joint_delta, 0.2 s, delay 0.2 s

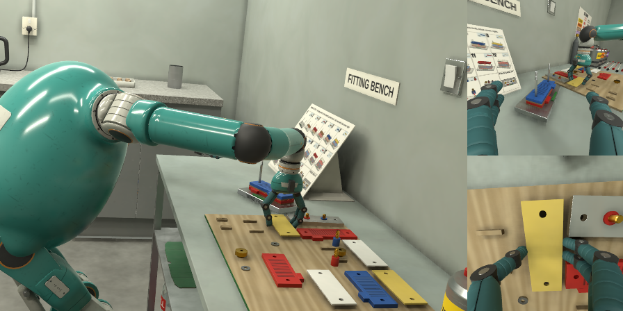R joints 84 82 -61 99 89 -82 58, 518 -351 27, 0 0 -100, 94 -34 0, 54, tips 0 -36 146, 12 35 147, -12 34 147. L joints 72 66 -59 110 14 7 145, 559 19 129, 42 -90 -8, -91 -42 0, 126, tips 0 75 145, 12 -74 147, -12 -74 147. Torso joints 371. Base. Camera -479 -1547 583, 54 80 -24, 84 -53 11

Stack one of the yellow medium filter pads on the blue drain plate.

R500500500500500500500483t500513498i500491499m500491499 B500500500
